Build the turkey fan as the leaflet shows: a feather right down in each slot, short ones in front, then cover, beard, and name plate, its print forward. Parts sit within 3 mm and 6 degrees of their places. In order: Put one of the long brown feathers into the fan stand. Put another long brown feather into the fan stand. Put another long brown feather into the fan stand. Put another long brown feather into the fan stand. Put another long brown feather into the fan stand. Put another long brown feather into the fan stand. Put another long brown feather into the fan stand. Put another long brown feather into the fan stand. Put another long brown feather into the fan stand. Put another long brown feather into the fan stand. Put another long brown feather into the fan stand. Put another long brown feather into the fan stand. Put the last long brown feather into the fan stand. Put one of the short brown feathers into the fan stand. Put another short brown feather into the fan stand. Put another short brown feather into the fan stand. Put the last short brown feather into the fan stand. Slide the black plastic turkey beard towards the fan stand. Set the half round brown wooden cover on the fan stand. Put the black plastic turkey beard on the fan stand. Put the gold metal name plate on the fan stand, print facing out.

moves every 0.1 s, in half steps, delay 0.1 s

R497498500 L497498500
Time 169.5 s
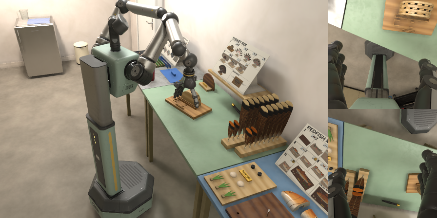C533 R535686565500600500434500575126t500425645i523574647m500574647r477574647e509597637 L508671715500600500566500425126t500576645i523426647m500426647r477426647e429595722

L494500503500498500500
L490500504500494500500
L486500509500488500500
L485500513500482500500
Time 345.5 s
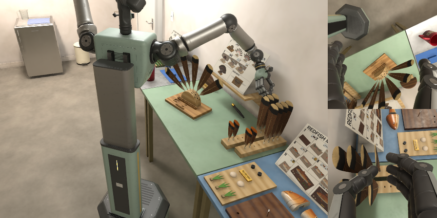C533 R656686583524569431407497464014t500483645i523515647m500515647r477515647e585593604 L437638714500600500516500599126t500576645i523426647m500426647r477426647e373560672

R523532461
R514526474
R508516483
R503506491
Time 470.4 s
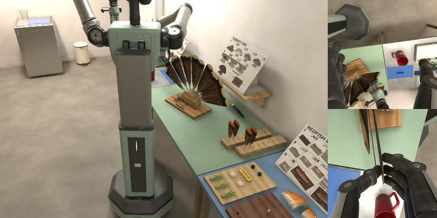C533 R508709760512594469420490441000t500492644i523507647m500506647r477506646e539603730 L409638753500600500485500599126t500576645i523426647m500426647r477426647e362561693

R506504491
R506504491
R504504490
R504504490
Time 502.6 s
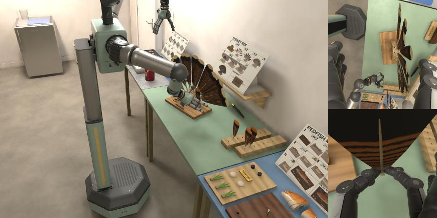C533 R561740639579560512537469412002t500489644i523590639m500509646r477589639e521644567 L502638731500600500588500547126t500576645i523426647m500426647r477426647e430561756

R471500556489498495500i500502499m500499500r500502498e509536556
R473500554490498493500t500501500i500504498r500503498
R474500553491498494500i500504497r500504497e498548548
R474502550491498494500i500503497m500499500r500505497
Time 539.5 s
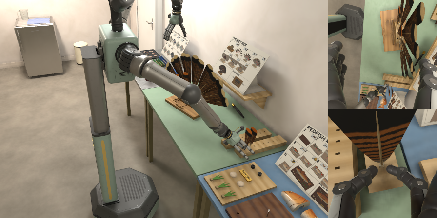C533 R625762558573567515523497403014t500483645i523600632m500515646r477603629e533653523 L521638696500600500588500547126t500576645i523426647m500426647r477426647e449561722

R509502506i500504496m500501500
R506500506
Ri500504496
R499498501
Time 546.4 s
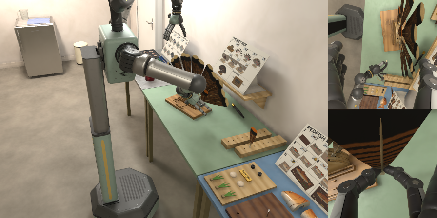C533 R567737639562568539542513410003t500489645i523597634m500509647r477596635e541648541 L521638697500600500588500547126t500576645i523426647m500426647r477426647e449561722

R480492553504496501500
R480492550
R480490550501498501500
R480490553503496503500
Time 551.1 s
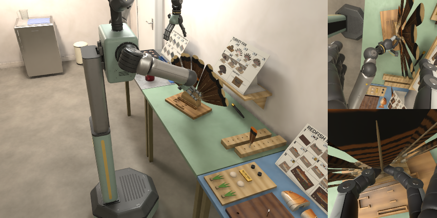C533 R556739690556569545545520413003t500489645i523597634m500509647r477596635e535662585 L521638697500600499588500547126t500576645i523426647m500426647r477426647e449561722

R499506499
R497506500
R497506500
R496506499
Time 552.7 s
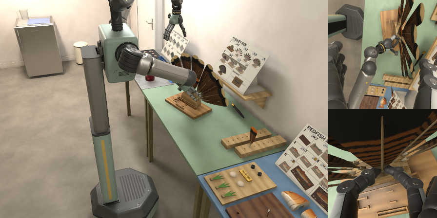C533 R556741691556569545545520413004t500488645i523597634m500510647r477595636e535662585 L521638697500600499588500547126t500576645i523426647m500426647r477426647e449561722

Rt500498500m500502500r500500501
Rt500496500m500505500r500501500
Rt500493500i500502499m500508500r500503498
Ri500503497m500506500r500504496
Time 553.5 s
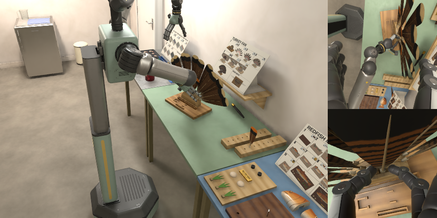C533 R556741691556569545545520413019t500481645i523600632m500518647r477599632e535662585 L521638697500600499588500547126t500576645i523426647m500426647r477426647e449561722

hold
Rr500503497
hold
Ri500501499r500503497
R496498496
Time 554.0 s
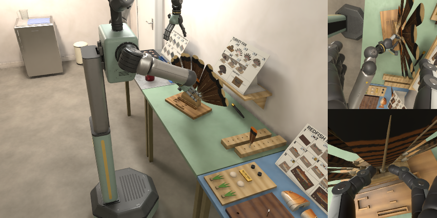C533 R556741691556569545545520413019t500481645i523601630m500518647r477600632e535662585 L521638697500600499588500547126t500576645i523426647m500426647r477426647e449561722

R493494493
R487490487r500503498
R481484482i500502498
R478482476r500504496
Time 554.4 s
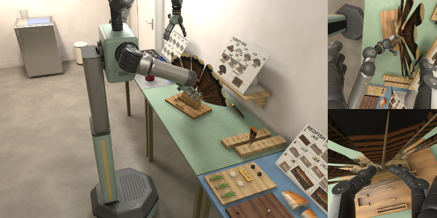C533 R554740689556569545545520413019t500481645i523601631m500518647r477600632e535662584 L521638697500600499588500547126t500576645i523426647m500426647r477426647e449561722

R480482466r500502498
R487488456499502499500
R502496443
R515506433496504499500
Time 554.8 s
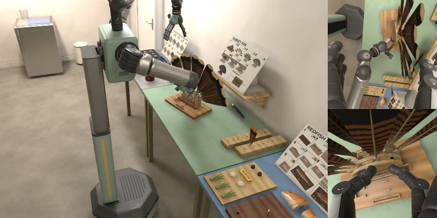C533 R551737680557569544545519413019t500481645i523601631m500518647r477602629e538661576 L521638697500600499588500547126t500576645i523426647m500426647r477426647e449561722

R520508425496506499500
R520510419496506499500
R521508418496506496500
R521508418496506496500e508488440
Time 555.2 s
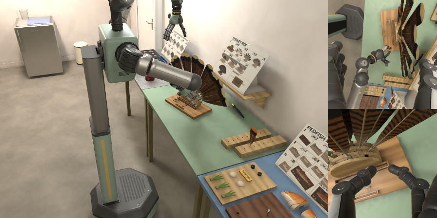C533 R556739665559570540542516411019t500481645i523601631m500518647r477602629e540659567 L521638697500600499588501547126t500576645i523426647m500426647r477426647e449561722

R524508418494506497500
R523508419496506499500
R524508418497506497500
R523508419496504496500
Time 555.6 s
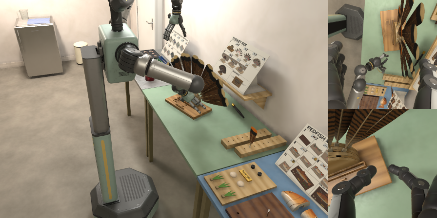C533 R562742645563570535538512408019t500481645i523601631m500518647r477602629e541654551 L521638697500600499588500547126t500576645i523426647m500426647r477426647e449561722

R524508420494504497500
R524510420494506497500
R524510420496506499500
R526508425497506497500
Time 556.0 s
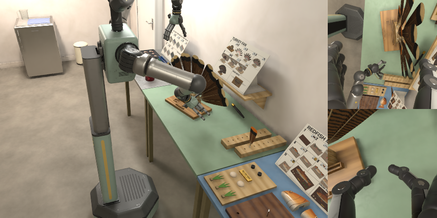C533 R567744630565570530535508407019t500481645i523601631m500518647r477602629e541650543 L521638697500600499588500547126t500576645i523426647m500426647r477426647e449561722

R529508430497504497500
R530510434497504497500
R534510439497504497500
R533510443
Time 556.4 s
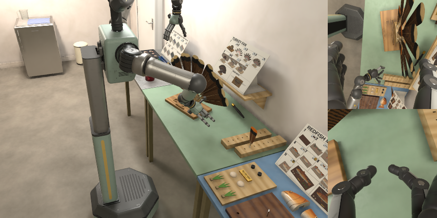C533 R573746615567569526532505405019t500481645i523601631m500518647r477602629e540645534 L521638696500600499588500547126t500576645i523426647m500426647r477426647e449561722

R535506447497502497500
R533506451497504497500
R532508456
R533508457e490502476
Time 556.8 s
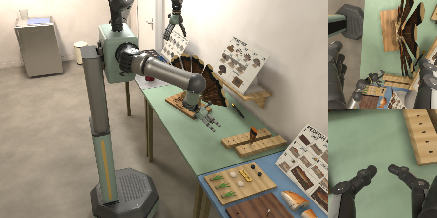C533 R582748603569569524530503405019t500481645i523601631m500518647r477602629e538642528 L521638696500600499588500547126t500576645i523426647m500426647r477426647e449561722

R535506458499502499500e485510472
R535506458e484512473
R533506460499502499500
R535506458499502499500
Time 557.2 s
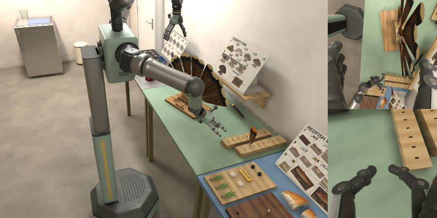C533 R590750594569569522528502404019t500481645i523601631m500518647r477602629e535643522 L521638696500600500588500547126t500576645i523426647m500426647r477426647e449561722

R535508458
R533506460499502499500
R533506460
R532506459499502499500
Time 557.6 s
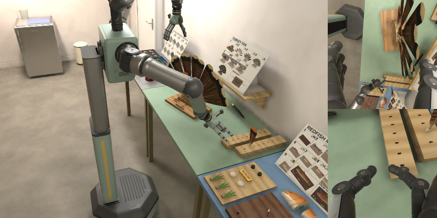C533 R599752585570568521527501404019t500481645i523601631m500518647r477602629e534643519 L521638696500600499588500547126t500576645i523426647m500426647r477426647e449561722

R532504459497502497500
R533506457
R533506457499502499500
R532506459497502500500
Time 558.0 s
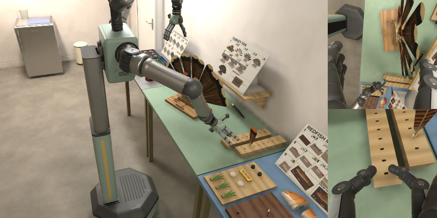C533 R606754575571568519526499403019t500481645i523601631m500518647r477602629e533643518 L521638696500600500588500547126t500576645i523426647m500426647r477426647e449561722

R533506460497502500500
R533506460499502499500
R535504461
R533504463499502499500e497516500
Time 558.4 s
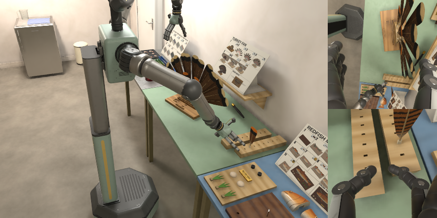C533 R614756566572568517525498403019t500481645i523601631m500518647r477602629e533644517 L521638696500600500588500547126t500576645i523426647m500426647r477426647e449561722

R535506464
R535508467499502499500m500499500
R536508480499502499500
R534512491
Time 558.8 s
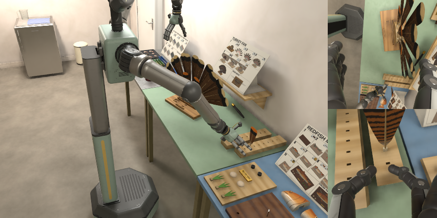C533 R621757560572567516524497403019t500481645i523601631m500518647r477602629e532647518 L521638696500600500588500547126t500576645i523426647m500426647r477426647e449561722

R531510500
R528510502
R526510505
R523510505t500501500
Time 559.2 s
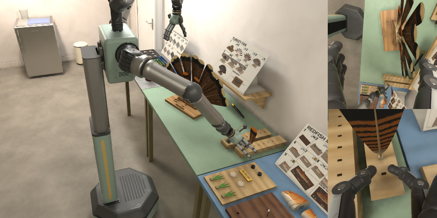C533 R630761560572568515524497403019t500481645i523601631m500517647r477602629e535652525 L521638696500600500588500547126t500576645i523426647m500426647r477426647e449561722

R517506505
R511502505
hold
hold
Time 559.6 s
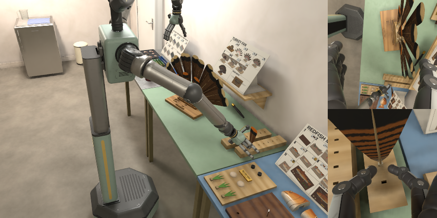C533 R633762560572567515523497403018t500481645i523601631m500517647r477602629e535654528 L521638696500600500588500547126t500576645i523426647m500426647r477426647e449561722

hold
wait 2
R497496503
R496496504
hold
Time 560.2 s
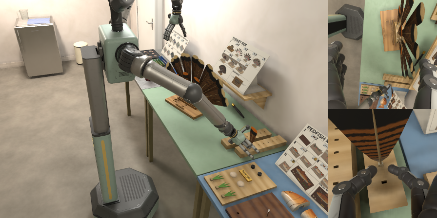C533 R632762561572567515523497403018t500482645i523601631m500517647r477602629e535654528 L521638696500600500588500547126t500576645i523426647m500426647r477426647e449561722

hold
hold
R501498501
R503500503m500499500
R506500506499500499500
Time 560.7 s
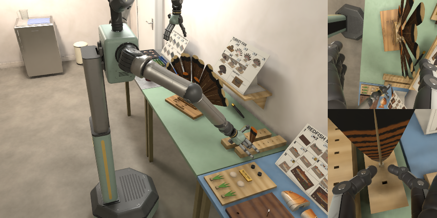C533 R633762561572567515523497403018t500482645i523601631m500517647r477602629e535655529 L521638696500600500588500547126t500576645i523426647m500426647r477426647e449561722

R507500504t500501500i500502498
R511500503m500499500
R510502504
R507500504i500503497
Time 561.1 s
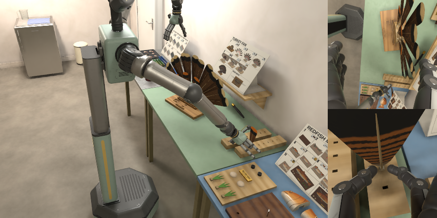C533 R635763562573567515523496403016t500482645i523601631m500516647r477602629e536656531 L521638696500600500588500547126t500576645i523426647m500426647r477426647e449561722

R504500501
hold
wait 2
Rt500504500i500502498m500496500
Rt500505500m500495500
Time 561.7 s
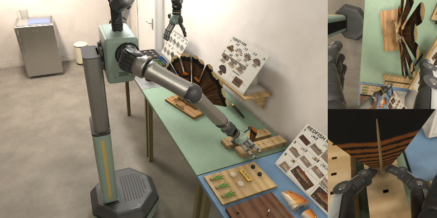C533 R637764562573567515523496403015t500483645i523601631m500516647r477602629e536657533 L521638696500600500588500547126t500576645i523426647m500426647r477426647e449561722

R496496501501500499500t500506500m500495500
Rt500505498i500502498m500493497r500499501
Rt500501500m500498500r500501500
Rt500501500i500504496
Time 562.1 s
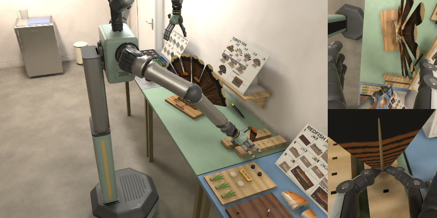C533 R636764562573567515523497403003t500488645i523600632m500509646r477602629e536658533 L521638696500600500588500547126t500576645i523426647m500426647r477426647e449561722

Rt500503499i500503498m500496499r500499501
Rt500507497i500499500m500490495r500496504
R497498500t500504498i500495504m500494497r500493506
Ri500494505m500496499
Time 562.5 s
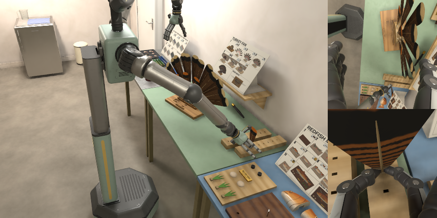C533 R636764562573567515523497403001t500489644i523599632m500508646r477600631e536658533 L521638696500600500588500547126t500576645i523426647m500426647r477426647e449561722

Rt500503499i500494505
Ri500495504
Ri500497502m500495498r500498501
Rm500496498
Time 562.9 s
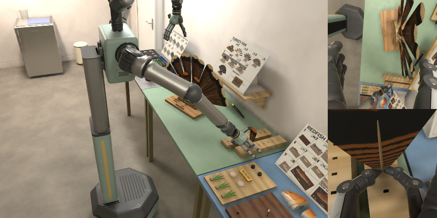C533 R636764562573567515523497403002t500489644i523593637m500509646r477596635e536658533 L521638696500600500588500547126t500576645i523426647m500426647r477426647e449561722

Rt500502499i500501499r500500499
R497494500i500499500m500497499r500498501
R497490500r500497502
R497484500t500503499i500498501
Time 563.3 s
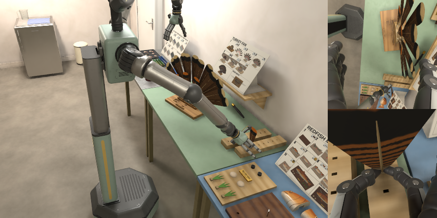C533 R636763562573567515523497403002t500489644i523592637m500509646r477593636e536657533 L521638696500600500588500547126t500576645i523426647m500426647r477426647e449561722

R496478501
R497476500i500499501m500496498r500498501
R497474500
R496476501
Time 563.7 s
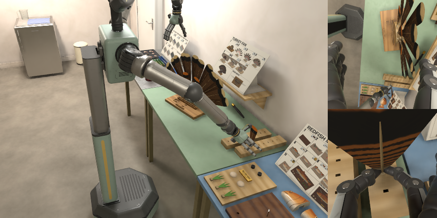C533 R636759562573567515523497403002t500489644i523590638m500509646r477590639e536653530 L521638696500600500588500547126t500576645i523426647m500426647r477426647e449561722

R493472504
R483472506t500504499i500499501m500495498r500499501
R473472507i500497501m500494498r500498502
R463474512i500497502r500496502
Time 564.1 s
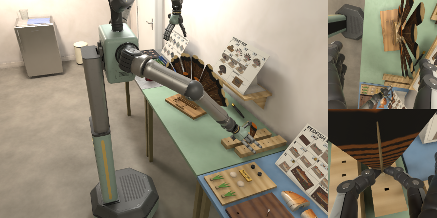C533 R634754563573567515523497403001t500489644i523590639m500509646r477589639e536648525 L521638696500600500588500547126t500576645i523426647m500426647r477426647e449561722

R459474519i500497501r500496502
R455476526501498501500t500503499i500498501m500496498r500498501
R454478536506496503500t500502499i500501500m500497499r500502499
R450482546509496503500i500503498r500504498
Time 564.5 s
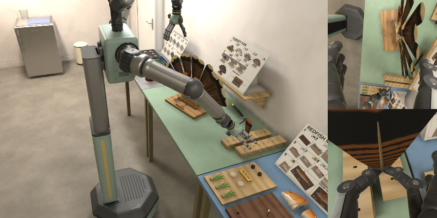C533 R625749567572567516524498403001t500489645i523586641m500509646r477586641e534643519 L521638696500600500588500547126t500576645i523426647m500426647r477426647e449561722

R448486553510496504500t500501499i500504497m500498499r500505497
R447488555510494507500t500501500i500505497r500505497
R448486556510494507500i500506496m500499500r500506496
R447486557510494504500t500502499m500496499
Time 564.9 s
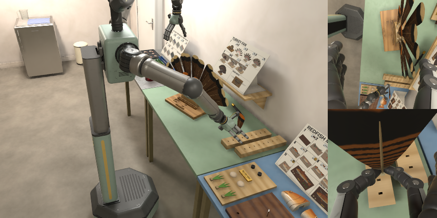C533 R615747579569568524528506404002t500489645i523592638m500509646r477591638e533641517 L521638696500600500588500547126t500576645i523426647m500426647r477426647e449561722

R447486557510494504500t500503499i500500499r500501499
R448486556510494504500i500499501r500499501
R448486556511494505500t500502499m500498499r500499501
R447486555511494505500i500501499r500501499
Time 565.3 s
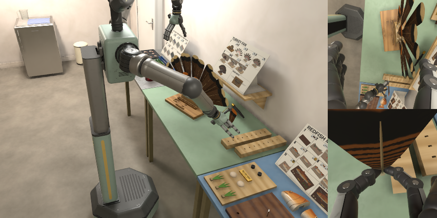C533 R605744590566568531531513406002t500489645i523593636m500509646r477593636e533641516 L521638696500600500588500547126t500576645i523426647m500426647r477426647e449561722

R447486555510494504500t500501500i500502498r500502498
R448486556510494504500i500504497m500499500r500503497
R450486554511494505500i500504497r500504497
R451488553511494505500i500504498
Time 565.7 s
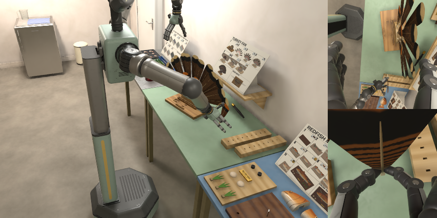C533 R594742602562568539534521408003t500489645i523595635m500509646r477594635e533642516 L521638696500600500588500547126t500576645i523426647m500426647r477426647e449561722

R453490554510494507500t500501500i500503498r500503498e510502518
R457492556510494507500
R464492557511494505500i500501499r500502499
R467494557511496505500
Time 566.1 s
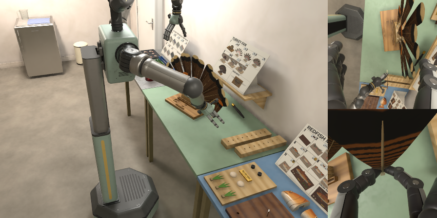C533 R584740614557568547536530412003t500489645i523599632m500510647r477598633e534642519 L521638696500600500588500547126t500576645i523426647m500426647r477426647e449561722

R468496556510496507500
R473498554510496507500i500501499r500501499
R475500554510496507500
R480498553510496507500
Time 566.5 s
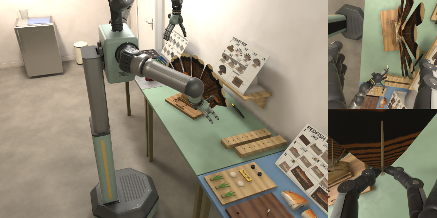C533 R577739627552566554537540416003t500489645i523600632m500510647r477600632e537646526 L521638696500600500588500547126t500576645i523426647m500426647r477426647e449561722

R480498553510496507500
R478500551510496507500e510510535
R478500551510496507500
R480500553510496507500
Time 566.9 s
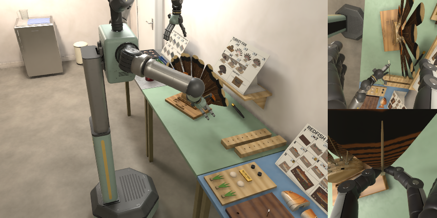C533 R574739638547565560537547420003t500489645i523600631m500510647r477599633e538648530 L521638697500600500588500547126t500576645i523426647m500426647r477426647e449561722

R478500551510496507500
R478498551511496505500
R478498551511496505500
R481498551510498507500
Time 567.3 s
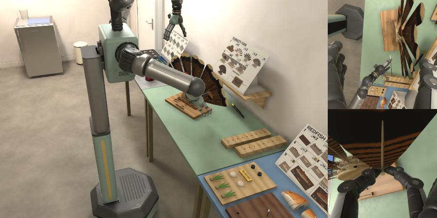C533 R569740651541562567537556426003t500489645i523600631m500510647r477599633e539652539 L521638697500600499588500547126t500576645i523426647m500426647r477426647e449561722

R481500551510498507500
R480502550509496506500
R480500550509496506500
R481498548509496506500
